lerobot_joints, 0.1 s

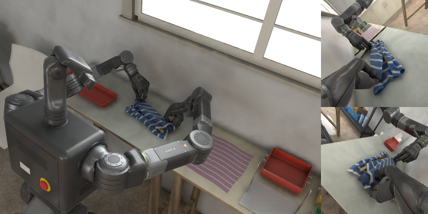R joints 89 27 -80 58 115 -80 -77, 589 -121 800, 0 1 -100, -23 97 1, 19, tips 15 30 124, 24 64 125, 6 64 125, -10 41 65, -21 39 59. L joints 79 19 -47 51 91 -91 -71, 618 113 819, 0 -7 -100, 10 99 -7, 0, tips 12 -42 125, 25 -49 125, 7 -54 128, -10 -42 58, -21 -41 53. Torso joints 180. Base. Camera -319 -608 1757, 65 41 -64, 58 -81 7
{"right_j1.pos": 89.3, "right_j2.pos": 27.1, "right_j3.pos": -79.7, "right_j4.pos": 58.1, "right_j5.pos": 115.4, "right_j6.pos": -79.8, "right_j7.pos": -76.7, "right_grip.pos": 20, "right_thumb_x.pos": 14.9, "right_thumb_y.pos": 30.0, "right_thumb_z.pos": 124.4, "right_index_x.pos": 23.7, "right_index_y.pos": 64.1, "right_index_z.pos": 125.1, "right_middle_x.pos": 6.2, "right_middle_y.pos": 63.6, "right_middle_z.pos": 125.0, "right_ring_x.pos": -10.3, "right_ring_y.pos": 41.2, "right_ring_z.pos": 64.5, "right_little_x.pos": -21.3, "right_little_y.pos": 39.2, "right_little_z.pos": 58.7, "left_j1.pos": 78.8, "left_j2.pos": 19.1, "left_j3.pos": -46.6, "left_j4.pos": 51.5, "left_j5.pos": 90.6, "left_j6.pos": -90.5, "left_j7.pos": -71.2, "left_grip.pos": 0, "left_thumb_x.pos": 12.0, "left_thumb_y.pos": -42.2, "left_thumb_z.pos": 125.1, "left_index_x.pos": 24.6, "left_index_y.pos": -48.6, "left_index_z.pos": 125.1, "left_middle_x.pos": 7.0, "left_middle_y.pos": -54.2, "left_middle_z.pos": 128.1, "left_ring_x.pos": -10.2, "left_ring_y.pos": -42.2, "left_ring_z.pos": 58.3, "left_little_x.pos": -21.4, "left_little_y.pos": -41.0, "left_little_z.pos": 53.1, "t1.pos": 180.1, "forward.pos": 0.0, "left.pos": 0.0, "turn_left.pos": 0.0}

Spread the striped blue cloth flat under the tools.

{"right_j1.pos": 89.3, "right_j2.pos": 27.1, "right_j3.pos": -79.6, "right_j4.pos": 58.0, "right_j5.pos": 115.4, "right_j6.pos": -79.8, "right_j7.pos": -76.8, "right_grip.pos": 19, "right_thumb_x.pos": 14.8, "right_thumb_y.pos": 29.5, "right_thumb_z.pos": 124.7, "right_index_x.pos": 23.7, "right_index_y.pos": 63.1, "right_index_z.pos": 125.1, "right_middle_x.pos": 6.2, "right_middle_y.pos": 64.4, "right_middle_z.pos": 125.3, "right_ring_x.pos": -10.4, "right_ring_y.pos": 41.2, "right_ring_z.pos": 64.6, "right_little_x.pos": -21.2, "right_little_y.pos": 39.3, "right_little_z.pos": 58.8, "left_j1.pos": 78.8, "left_j2.pos": 19.0, "left_j3.pos": -46.6, "left_j4.pos": 51.5, "left_j5.pos": 90.6, "left_j6.pos": -90.5, "left_j7.pos": -71.2, "left_grip.pos": 0, "left_thumb_x.pos": 15.2, "left_thumb_y.pos": -51.0, "left_thumb_z.pos": 122.1, "left_index_x.pos": 22.9, "left_index_y.pos": -44.6, "left_index_z.pos": 123.5, "left_middle_x.pos": 6.0, "left_middle_y.pos": -45.4, "left_middle_z.pos": 123.1, "left_ring_x.pos": -10.4, "left_ring_y.pos": -42.1, "left_ring_z.pos": 57.3, "left_little_x.pos": -21.7, "left_little_y.pos": -41.0, "left_little_z.pos": 53.4, "t1.pos": 180.1, "forward.pos": 0.0, "left.pos": -0.1, "turn_left.pos": 0.0}
